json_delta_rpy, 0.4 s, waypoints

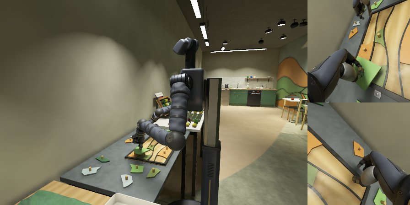R 434 -150 874, 0 1 -100, 97 22 0, 19, tips 15 23 125, 15 70 126, 6 44 73, -10 40 66, -21 39 59. L 360 154 880, 0 1 -100, -68 73 1, 3, tips 15 -33 124, 16 -57 126, 6 -45 64, -10 -41 58, -22 -41 53. Base. Camera -122 1166 1354, 35 -93 -14, -94 -35 0

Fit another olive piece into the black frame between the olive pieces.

{"right": {"position": {"x": 59.8, "y": -84.9, "z": -1.5}, "rotation": {"roll": -0.4, "pitch": 0.0, "yaw": -16.9}, "thumb": {"thumb_x": 0.2, "thumb_y": -0.9, "thumb_z": 0.1}, "index": {"index_x": -0.6, "index_y": 0.4, "index_z": 0.0}, "middle": {"middle_x": 0.2, "middle_y": -1.0, "middle_z": 0.8}, "ring": {"ring_x": 0.0, "ring_y": 0.0, "ring_z": -0.3}, "little": {"little_x": 0.4, "little_y": 0.1, "little_z": 0.2}}, "left": {"position": {"x": -33.7, "y": -111.6, "z": -0.7}, "rotation": {"roll": -0.8, "pitch": 0.4, "yaw": -36.2}, "grip": 0.00, "thumb": {"thumb_x": 0.6, "thumb_y": -8.3, "thumb_z": -2.4}, "index": {"index_x": 0.9, "index_y": 8.5, "index_z": -2.4}, "middle": {"middle_x": 0.0, "middle_y": 0.1, "middle_z": -0.2}, "ring": {"ring_x": -0.2, "ring_y": -0.2, "ring_z": -0.4}, "little": {"little_x": 0.5, "little_y": 0.0, "little_z": 0.1}}, "base": {"forward": -0.1, "left": 0.0, "turn_left": 0.0}}
